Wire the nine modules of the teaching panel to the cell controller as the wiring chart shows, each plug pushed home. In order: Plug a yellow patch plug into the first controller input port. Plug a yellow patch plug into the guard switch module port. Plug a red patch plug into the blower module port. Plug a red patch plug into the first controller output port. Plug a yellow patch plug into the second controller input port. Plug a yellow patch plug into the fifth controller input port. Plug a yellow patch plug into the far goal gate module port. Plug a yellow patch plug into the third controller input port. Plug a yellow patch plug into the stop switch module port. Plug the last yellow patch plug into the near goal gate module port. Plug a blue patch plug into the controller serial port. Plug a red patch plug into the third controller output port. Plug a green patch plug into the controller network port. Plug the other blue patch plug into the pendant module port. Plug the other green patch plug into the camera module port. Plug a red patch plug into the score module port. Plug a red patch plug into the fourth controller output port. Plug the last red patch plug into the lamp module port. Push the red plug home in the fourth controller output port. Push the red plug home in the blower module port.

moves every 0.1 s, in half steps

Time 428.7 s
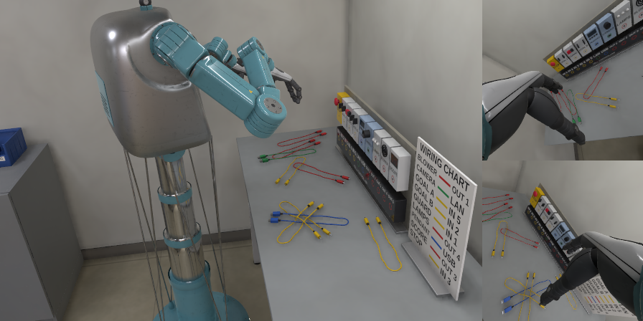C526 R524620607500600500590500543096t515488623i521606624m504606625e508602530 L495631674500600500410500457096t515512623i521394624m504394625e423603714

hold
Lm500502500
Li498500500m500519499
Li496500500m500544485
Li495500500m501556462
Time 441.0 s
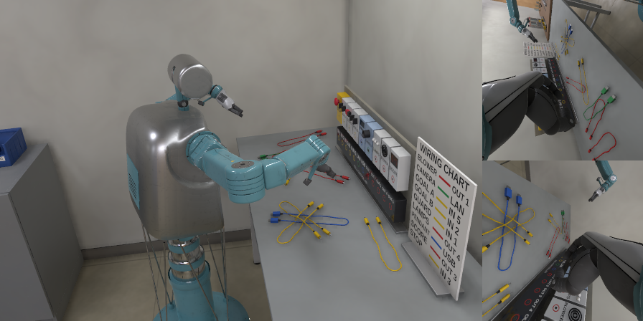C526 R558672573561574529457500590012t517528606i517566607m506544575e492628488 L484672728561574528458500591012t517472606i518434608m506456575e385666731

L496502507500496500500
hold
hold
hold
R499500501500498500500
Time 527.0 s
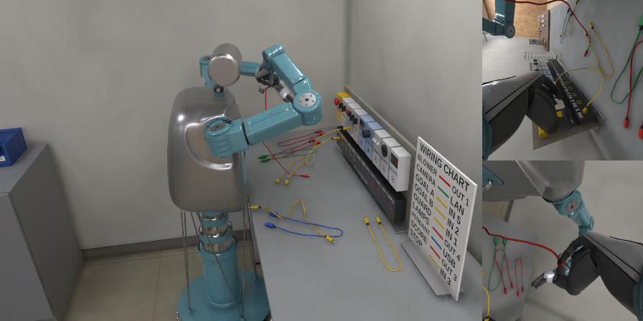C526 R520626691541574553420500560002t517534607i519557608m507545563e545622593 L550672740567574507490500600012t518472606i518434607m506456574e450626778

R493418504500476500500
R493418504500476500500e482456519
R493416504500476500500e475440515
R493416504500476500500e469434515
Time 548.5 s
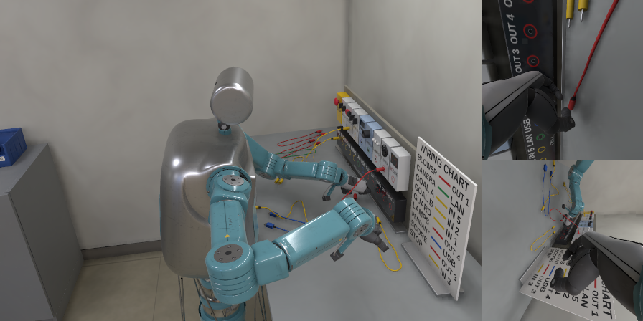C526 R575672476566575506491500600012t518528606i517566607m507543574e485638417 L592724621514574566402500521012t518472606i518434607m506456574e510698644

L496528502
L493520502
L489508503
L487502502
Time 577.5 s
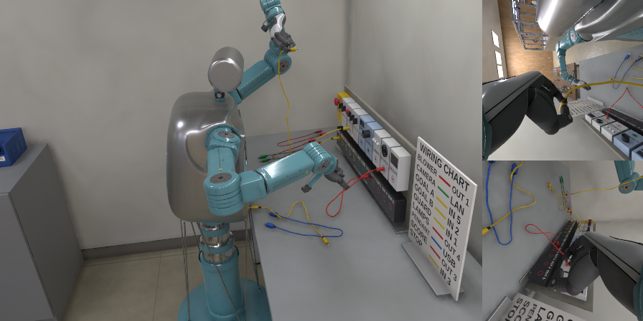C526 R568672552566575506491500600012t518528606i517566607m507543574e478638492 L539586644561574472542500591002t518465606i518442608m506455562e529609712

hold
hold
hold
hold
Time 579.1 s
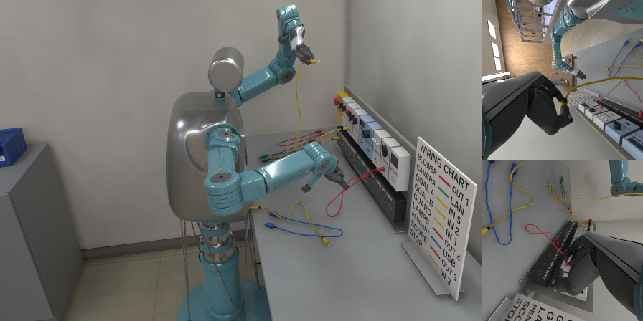C526 R568672552566575506491500600012t518528606i517566607m507543574e478638492 L558600644562575476536500593002t518465606i518442608m506455562e533620713

L542584529500490500500
L525584546500490500500
L514578560500492500500t500491496i502509495
L508558576500492500500t500489495i502511494
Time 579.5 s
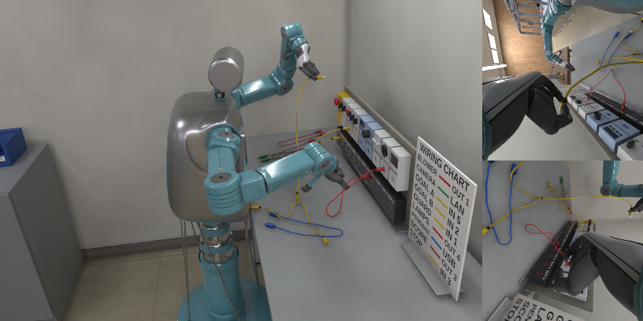C526 R568672552566575506491500600012t518528606i517566607m507543574e478638492 L563617655564574480529500596002t518465606i518442608m506455562e531636723

L505536590500490500500t501487494i503512493
L502518599501490501500t501486492i503514491
L500506602501492501500t502485491i502515490
L501500603500492500500t503485491
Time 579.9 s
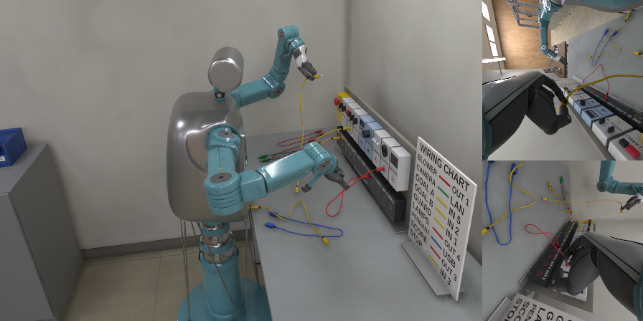C526 R568672552566575506491500600012t518528606i517566607m507543574e478638492 L564621677565574484523501597002t516465606i520442608m506455562e523643736

L501500603500492500500i501516489
L500506602501490501500t503486492i502514490
L501514600501490501500t503487493i502513492
L505528596501490501500t503486492i502513491
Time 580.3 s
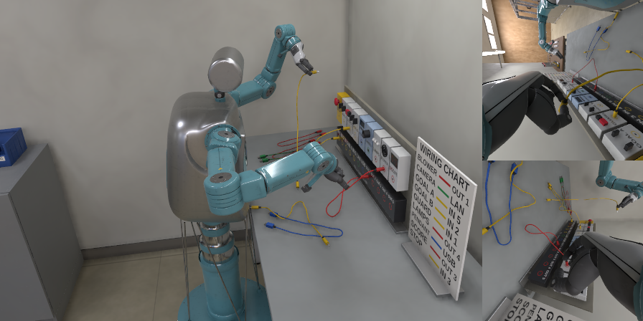C526 R568672552566575506491500600012t518528606i517566607m507543574e478638492 L564623699566574489516501599002t517465607i519442608m506455562e513646746

L506544589503488500500t502490495i501510494
L506564575501488499500t502491495i502508495e437536537
L507578559500488500500t501492496e433544533
L508590541501490501500e436546524
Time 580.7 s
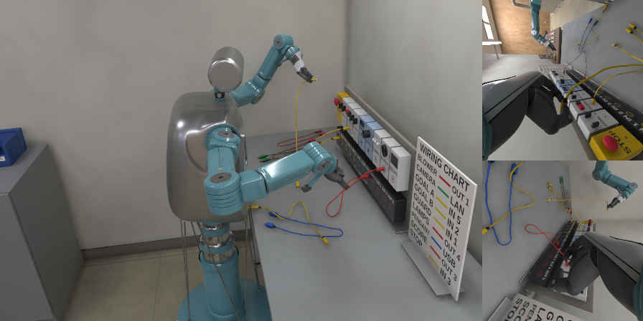C526 R568672552566575506491500600012t518528606i517566607m507543574e478638492 L566637714567574495508500600002t518466607i519442608m506455562e500654754

L509598525501490501500t501490495i501509495
L510600512500490500500t501489494i502510494
L510602501500492500500t501487493i502512493
L511602494500494500500t502485492i503513492
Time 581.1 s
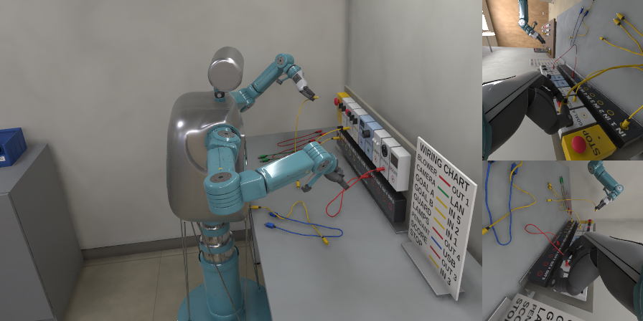C526 R568672552566575506491500600012t518528606i517566607m507543574e478638492 L568659716567574499501500600002t518466607i518442608m506455562e488664756

L510602490500494500500t501489494i501510494
L510600487500492500500t501491495i502508495
L508600486501492501500t501492496i502507496
L508602486501494501500t501490495i502509495
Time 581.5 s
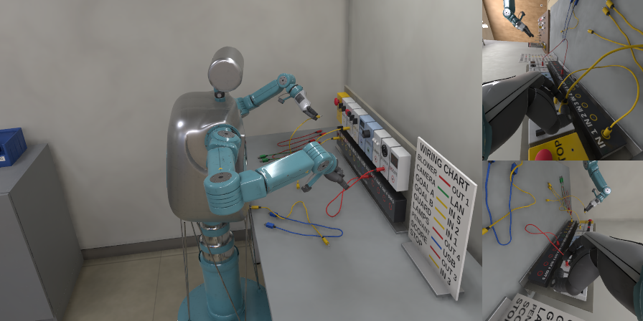C526 R568672552566575506491500600012t518528606i517566607m507543574e478638492 L570681713567574503496500600002t518466607i519442608m506455562e480674754

L511602486500494500500t500492496i501507496
L517600488500494500500
L525596491500494500500t501490495i501509495
L542584493t501491495i502508495
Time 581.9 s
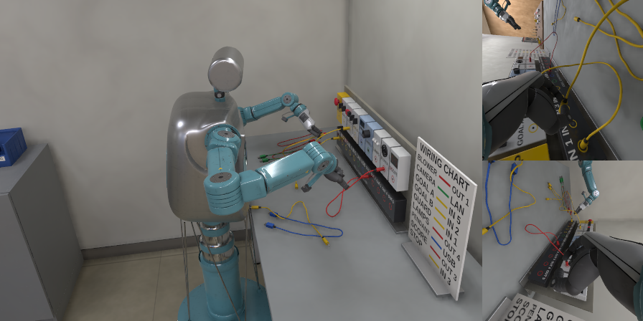C526 R568672552566575506491500600012t518528606i517566607m507543574e478638492 L575702711567575505492500600002t518466607i518442608m506455562e477683749

L557568499500496500500t501489494i502510494
L557546501t501488493i502511493
L545526502t501486492i502512492
L526510502t502485491i503514491
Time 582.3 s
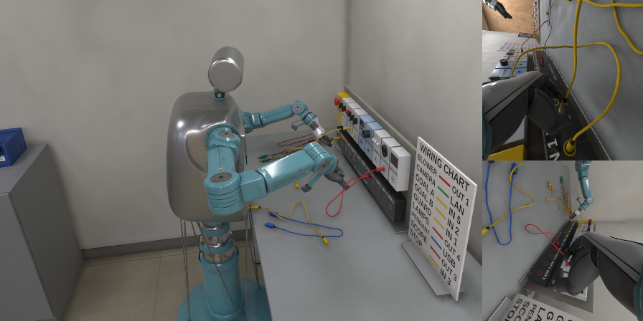C526 R568672552566575506491500600012t518528606i517566607m507543574e478638492 L586711711566575506491500600002t518466607i518442608m506455562e485688743

L510502501t502485492i503513492
Lt501490495i502509495
Lt500492496i501507496
hold
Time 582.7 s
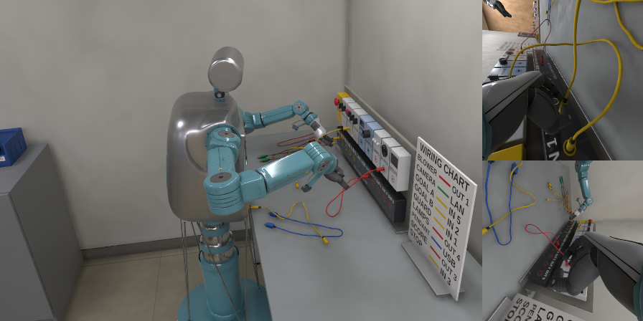C526 R568672552566575506491500600012t518528606i517566607m507543574e478638492 L586711711566574506491500600002t518466607i518442608m506455562e487688743

hold
L513500501499504513500t501492496
L523500499498508526500
L524498498498506520500t501491495i502508495
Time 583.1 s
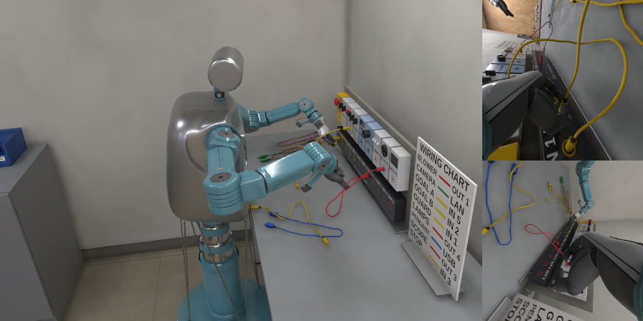C526 R568672552566575506491500600012t518528606i517566607m507543574e478638492 L589711711558581503494500600002t518466607i518442608m506455562e493686741

L518500501t501492496i502507496
L513500501
L511500503i501507496
L510500501
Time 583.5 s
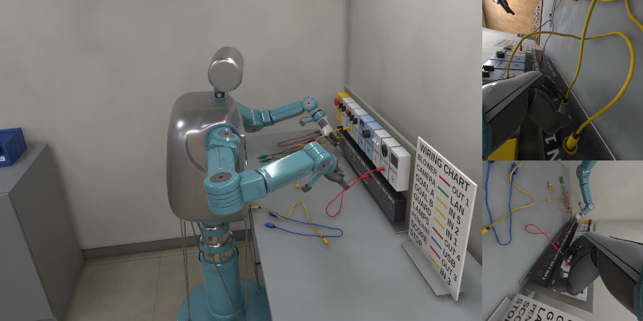C526 R568672552566575506491500600012t518528606i517566607m507543574e478638492 L592711712557582503495500600002t518466607i519442608m506455562e497685740

L508500500
L507500501
L507498501
L507498501t500490495i501509495
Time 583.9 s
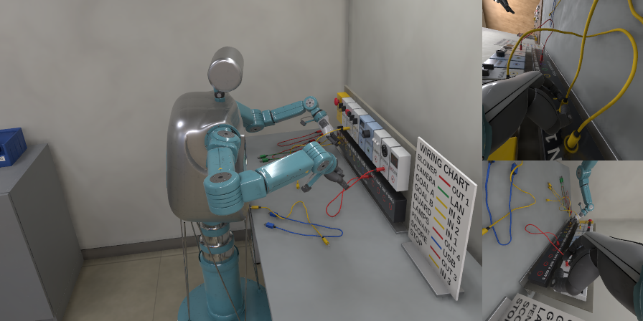C526 R568672552566575506491500600012t518528606i517566607m507543574e478638492 L593711712557582503494500600002t519466607i519442608m506455562e499685739

Lt500489494i501510495
L506500500t500487493i502511494
Lt501485492i503513493
Lt501484490i503514491
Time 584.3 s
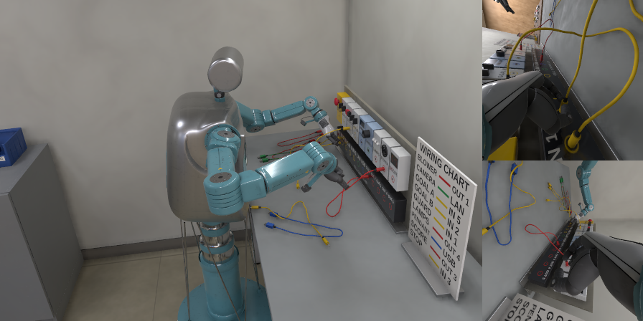C526 R568672552566575506491500600012t518528606i517566607m507543574e478638492 L593711711557582503495500600002t519466607i518442608m506455562e499685739

Lt501483490i503515491
hold
L509500503
L511500503
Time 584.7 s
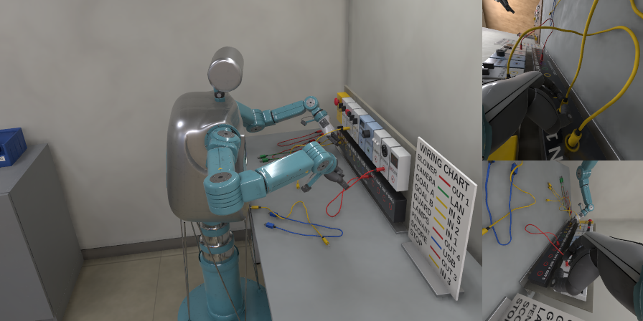C526 R568672552566575506491500600012t518528606i517566607m507543574e478638492 L594711712557582503495500600002t519465607i519442608m506455562e499685739

L513500501
L513498501
L516500501
L518500501
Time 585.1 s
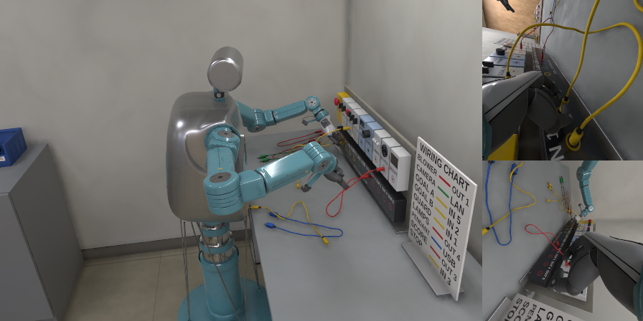C526 R567672552566574506491500600012t518528606i517566607m507543574e478638492 L595711712557582503495500600002t520465606i519442608m506455562e501684738

L520500502
L520500502
L520500502
L520500502
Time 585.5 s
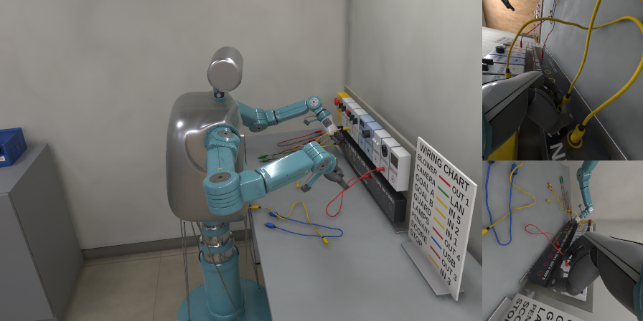C526 R567672552566574506491500600012t518528606i517566607m507543574e478638492 L597711712557582503495501600002t521465606i519442608m506455562e503684737

hold
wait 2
L507500501
Lt498487493i501512493
L504500501t499495498i500504498
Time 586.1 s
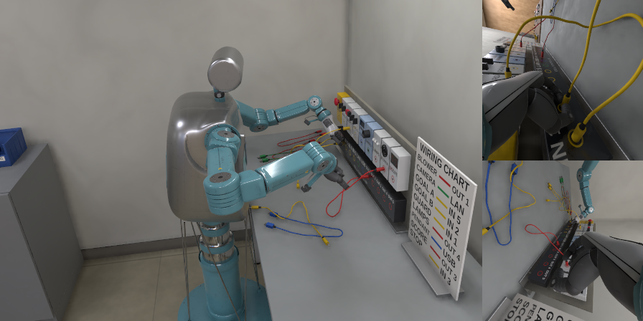C526 R567672552566574506491500600012t518528606i517566607m507543574e478638492 L597711712557582503495500600002t521465606i519442608m506455562e503684737

Lt500501500i501500500
L504500501500500500500t500502500i500499500
Lt500503501i500498500
Lt500503501i500497500
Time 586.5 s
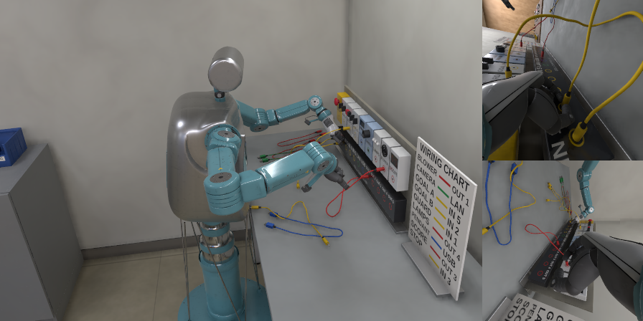C526 R568672552566575506491500600012t518528606i517566607m507543574e478638492 L598711712557582503495500600004t521467607i519441608m506455562e504684737

Lt500504500i500496500
Lt499502499i500496500m500501504
Lt498501499i499497500m500501506
hold
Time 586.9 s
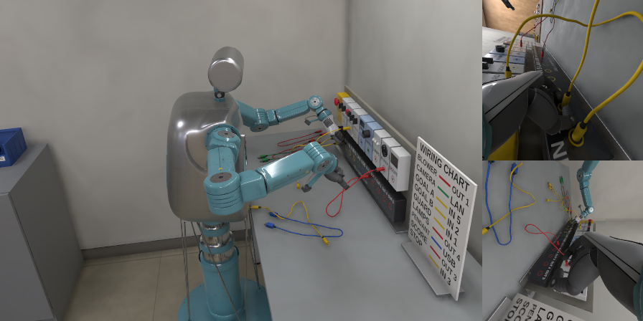C526 R568672552566575506491500600012t518528606i517566607m507543574e478638492 L598711712557582503495500600009t520470606i519437608m506456565e503684737

Lt498500500m500500506
L494500500501500499500m500500506
L479504499501496490500
L463506498501494482500t499497500i500503500m500500504
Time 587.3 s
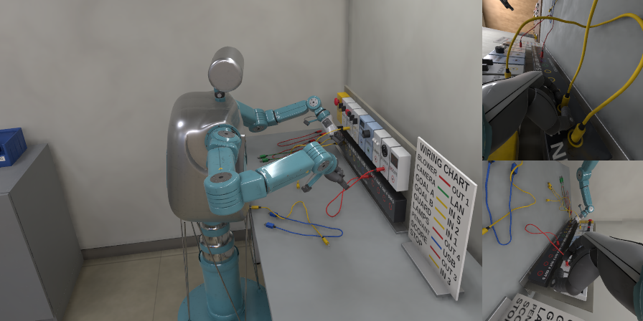C526 R568672552566575506491500600012t518528606i517566607m507543574e478638492 L596711712559580504493500600009t518470606i518436608m506456572e500685738

L463504498501496482500t499495500i500505500
L473502499501498487500
Lt500497500i500505500
Li501505500
